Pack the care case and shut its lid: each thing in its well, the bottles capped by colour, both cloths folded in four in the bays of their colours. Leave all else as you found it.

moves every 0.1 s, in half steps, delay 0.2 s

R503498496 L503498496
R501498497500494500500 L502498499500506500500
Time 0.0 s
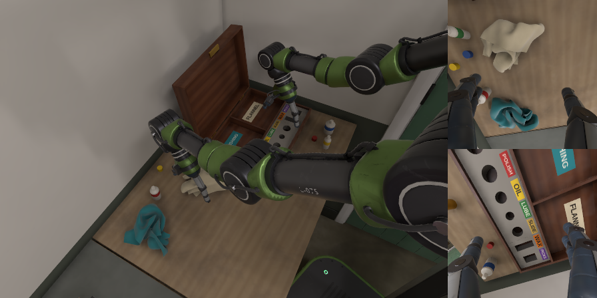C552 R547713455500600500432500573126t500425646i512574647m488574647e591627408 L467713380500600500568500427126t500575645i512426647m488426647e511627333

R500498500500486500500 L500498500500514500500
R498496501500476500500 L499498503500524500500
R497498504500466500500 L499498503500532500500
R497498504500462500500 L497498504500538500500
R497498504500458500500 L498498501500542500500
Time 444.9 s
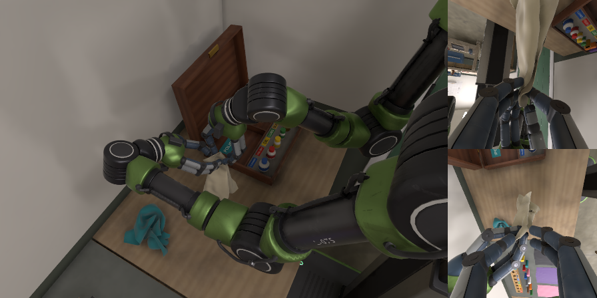C552 R493653365484599498584512447022t500480646i512519647m488519646e588647374 L488661364588547500500500600000t500508647i512495648m488495648e515639304

hold
Lm500509496
Lt500491496i500509496
hold
hold
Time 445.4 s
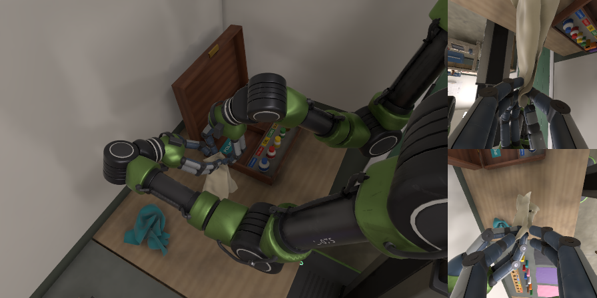C552 R493653365484599498584512447022t500480646i512519647m488519646e588647374 L488661364588547500500500600000t500508647i512495648m488495648e515639304

Lt500490496
hold
hold
hold
hold
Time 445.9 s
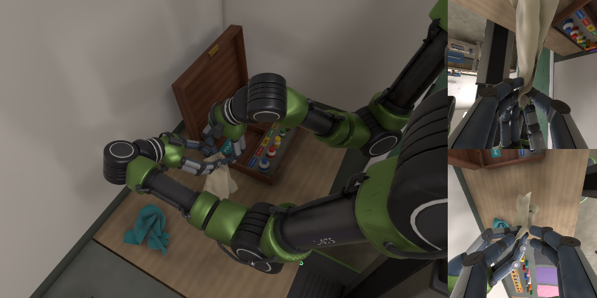C552 R493653365484599498584512447022t500480646i512519647m488519646e588647374 L488661364588547500500500600000t500508647i512495648m488495648e515639304

Li500510496m500510496
hold
R505496502t500498500i500502500m500502500
R517486507 Lt500489495
R528476515498502501500
R538478521494508505500
R540490527488516508500 Lm500510495
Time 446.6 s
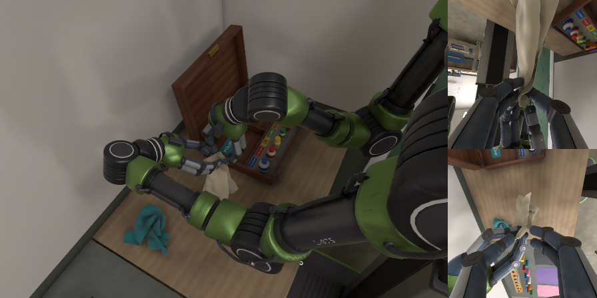C552 R494653365484599498584512447025t500478646i512520647m488520646e588647374 L488661364588547500500500600000t500508647i512495648m488495648e515639304

R540506527484522508500
R538516526480526510500
R535522525480528510500
R534526523479528513500
R534526523479528513500
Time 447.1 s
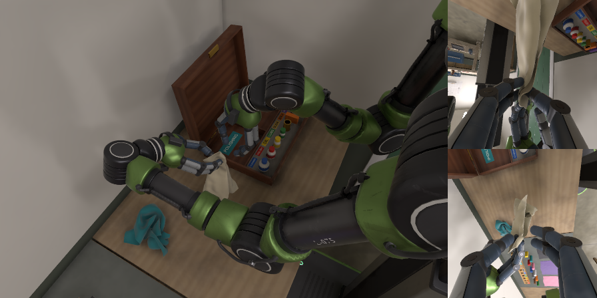C552 R502651370479597492577511437026t500478646i512521647m488521646e596648377 L489661364588547500500500600000t500508647i512495648m488495648e515639304

R534526523479528513500
R534524523479528511500
R535526521479528513500
R534530519480528514500
R533538517481526516500
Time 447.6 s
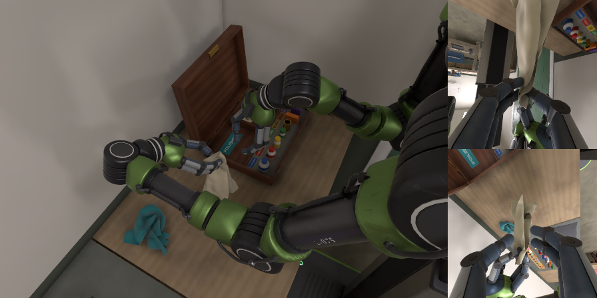C552 R508657375467593482561506421026t500478646i512521647m488521646e612649379 L489661364588547500500500600000t500508647i512495648m488495648e515639304

R529550513485524519500
R525564505487524524500
R522574500489522528500
R521578496490520530500
R520580495490520530500
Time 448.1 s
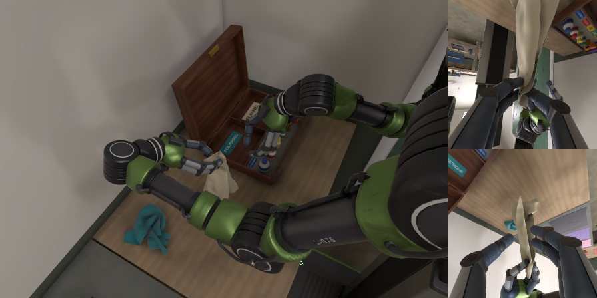C552 R514666379452585478543501410026t500478646i512521647m488521646e630646381 L489661364588547500500500600000t500508647i512495648m488495648e515639304

R520580495491520531500
R520582495491520531500
R518582496491520531500
R518582496489520532500
R518582496489518532500
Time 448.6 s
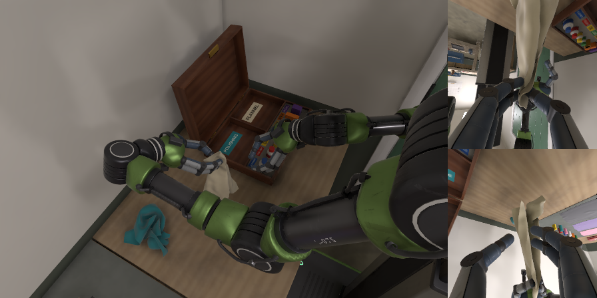C552 R517684378431570482528503404026t500478646i512521647m488521646e646641385 L489661364588547500500500600000t500508647i512495648m488495648e514639304

R517574494490518530500
R514564493492516524500
R513548494494512519500
R509536496496508513500
R505520497497506508500
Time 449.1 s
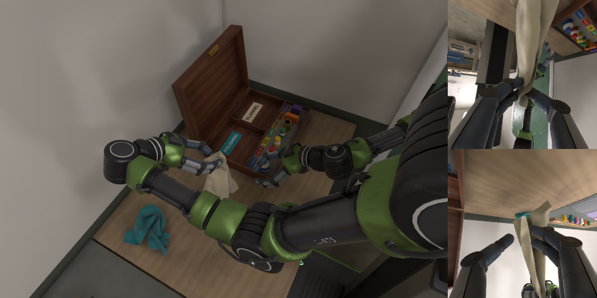C552 R520700378416552488514501401026t500478646i512521647m488521646e646640392 L489661364588547500500500600000t500508647i512495648m488495648e514639304

hold
hold
R502498499500500500500
hold
R499498498500498500500t500495500i500505500m500505500
R492498497500494500500
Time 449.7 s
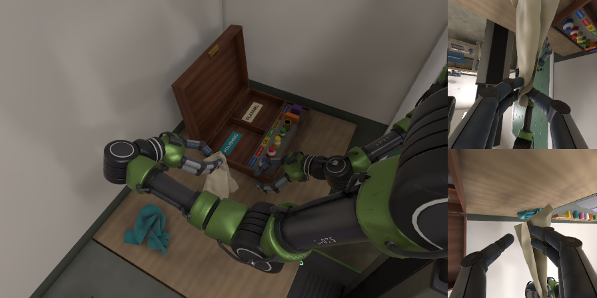C552 R521705377412547491510500401026t500478646i512521647m488521646e643640394 L489661364588547500500500600000t500508647i512495648m488495648e514639304

R483496497501490497500
R472492498501484497500m500502500
R465490497501482497500
R460490496501480497500
R457494495501480497500
